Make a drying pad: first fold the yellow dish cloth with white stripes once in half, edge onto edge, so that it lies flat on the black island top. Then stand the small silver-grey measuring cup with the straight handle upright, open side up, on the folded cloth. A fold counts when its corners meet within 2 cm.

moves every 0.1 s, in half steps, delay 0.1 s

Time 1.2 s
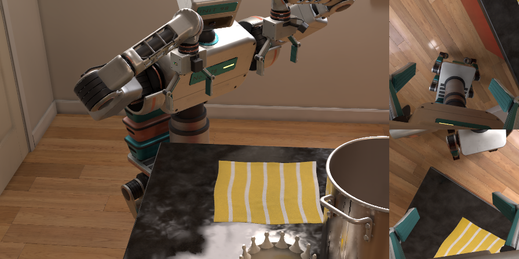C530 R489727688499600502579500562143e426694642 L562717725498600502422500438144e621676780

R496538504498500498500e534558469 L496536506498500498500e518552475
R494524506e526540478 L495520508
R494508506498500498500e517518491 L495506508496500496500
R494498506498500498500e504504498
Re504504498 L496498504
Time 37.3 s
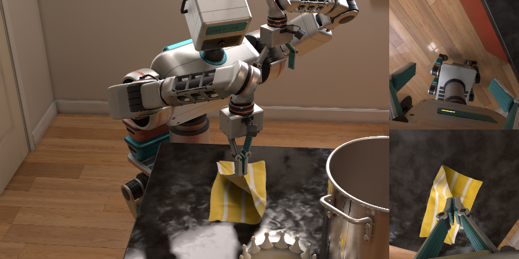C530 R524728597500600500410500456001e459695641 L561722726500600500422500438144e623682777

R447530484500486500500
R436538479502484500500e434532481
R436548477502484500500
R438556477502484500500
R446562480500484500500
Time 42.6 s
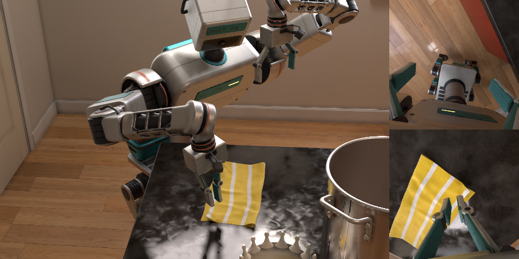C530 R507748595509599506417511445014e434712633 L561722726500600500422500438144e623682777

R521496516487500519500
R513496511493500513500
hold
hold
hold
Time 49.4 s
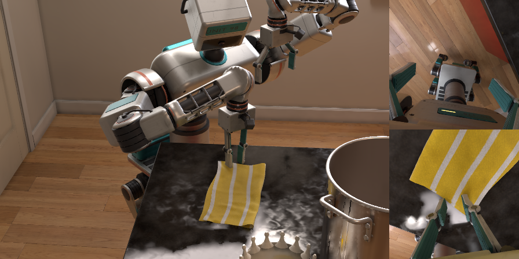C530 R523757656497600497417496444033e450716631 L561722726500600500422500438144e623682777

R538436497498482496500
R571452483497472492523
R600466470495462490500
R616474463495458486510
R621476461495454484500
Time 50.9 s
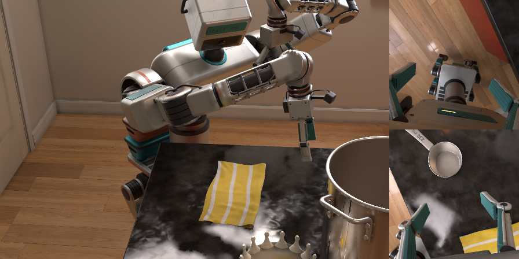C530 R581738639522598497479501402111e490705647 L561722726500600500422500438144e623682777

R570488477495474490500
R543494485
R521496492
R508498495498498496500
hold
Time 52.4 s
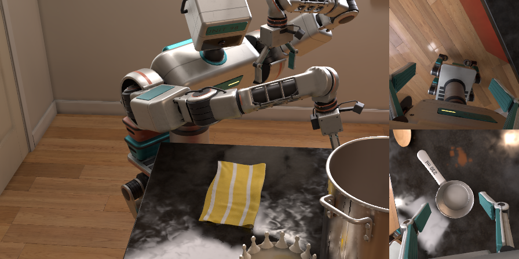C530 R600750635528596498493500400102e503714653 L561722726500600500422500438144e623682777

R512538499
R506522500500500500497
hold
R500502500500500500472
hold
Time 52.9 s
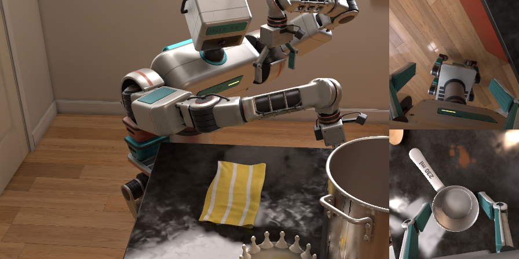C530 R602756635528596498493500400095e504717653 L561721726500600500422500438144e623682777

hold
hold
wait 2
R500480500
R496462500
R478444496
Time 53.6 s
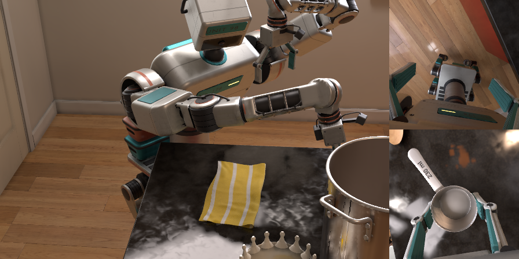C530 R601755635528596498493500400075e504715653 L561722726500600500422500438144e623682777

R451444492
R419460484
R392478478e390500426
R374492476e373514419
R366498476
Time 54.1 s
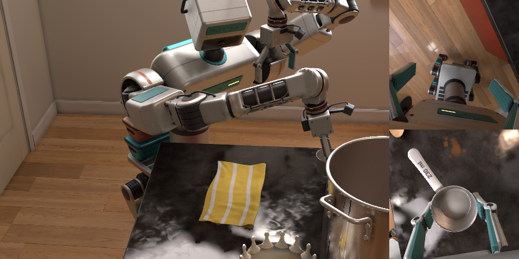C530 R587747632528596497493499400075e490712644 L561722726500600500422500438144e623682777

R362500476
R362502476
R362502474
R362502474
R362502474
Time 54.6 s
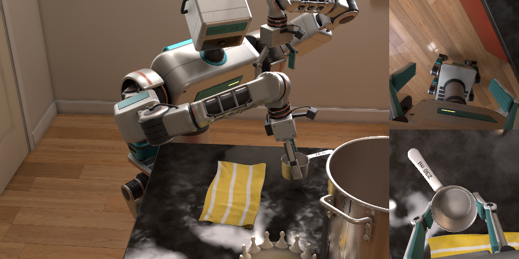C530 R561748627528596497493499400075e464716633 L561721726500600500422500438144e623682777

R364502476
R364502476
R364502476
R372508478
R384516479
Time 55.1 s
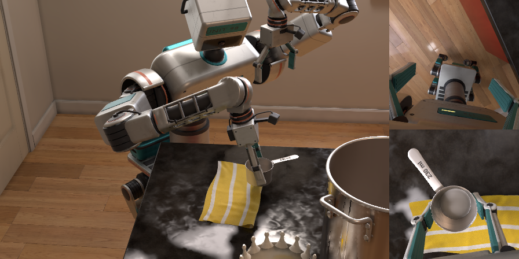C530 R534748622528596497493499400075e439718631 L561722726500600500422500438144e623682777

R417528484
R447538490
R474540496
R490536499
R496524500
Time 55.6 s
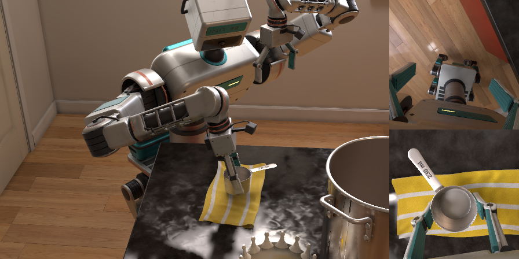C530 R523754620528596498493500400075e428723632 L561722726500600500422500438144e623682777

hold
hold
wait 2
R500500500500500500530
hold
hold
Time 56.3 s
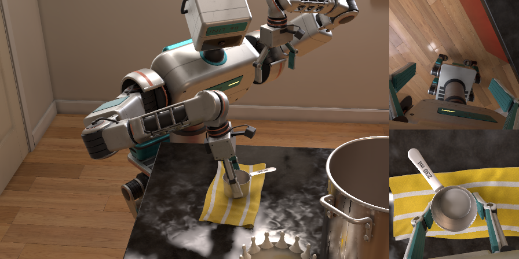C530 R523756620528596498493500400076e427724632 L561722726500600500422500438144e623682777

hold
hold
hold
R500498500
R500484500
R500466500
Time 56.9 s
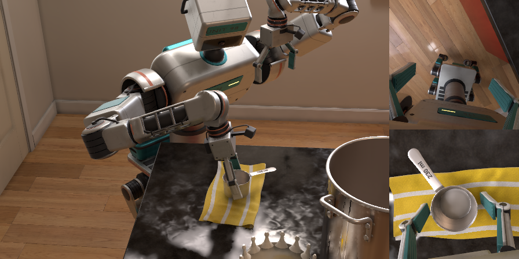C530 R523756620528596498493500400106e427724632 L561722726500600500422500438144e623682777

R500440500
R500418500
R500400500
R500392500
R500390500
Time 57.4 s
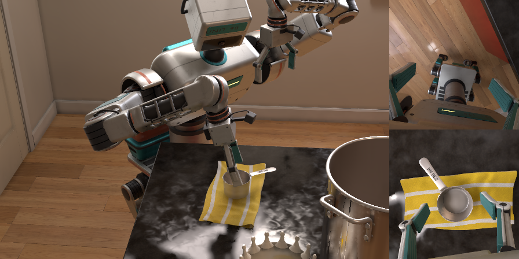C530 R523741620528596498493500400106e431715633 L561722726500600500422500438144e623682777

R500396500
R500414500
R500434500
R500460500
hold
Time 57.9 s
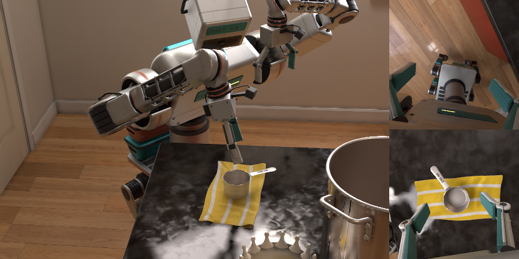C530 R523725620528596498493500400106e434705636 L561722726500600500422500438144e623682777

hold
hold
hold
hold
hold
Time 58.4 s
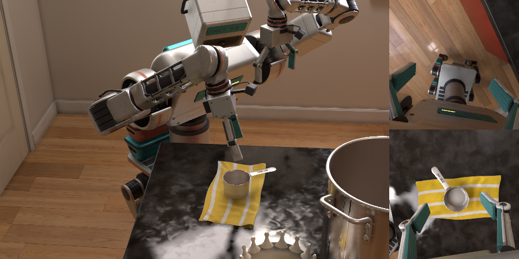C530 R523724620528596498493500400106e435705636 L561722726500600500422500438144e623682777

hold
hold
hold
hold
hold
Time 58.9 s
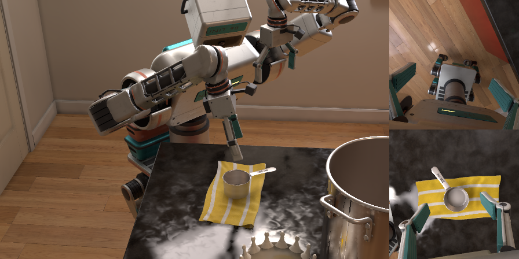C530 R523724620528596498493500400106e435705636 L561722726500600500422500438144e623682777

done
